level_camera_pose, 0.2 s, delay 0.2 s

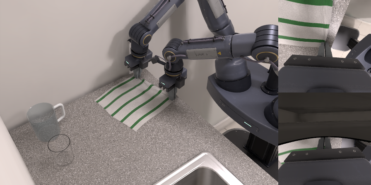R -50 872 1032, -11 99 12, 79 1 62, 2. L 90 873 892, -1 100 0, 71 0 70, 3. Camera 1797, -3 69 73, 100 5 0
R487718508489599512579501562002 L522718473499600500571500570003

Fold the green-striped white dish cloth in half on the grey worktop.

R487718508490599512579501562000 L522718472500600500571500570005
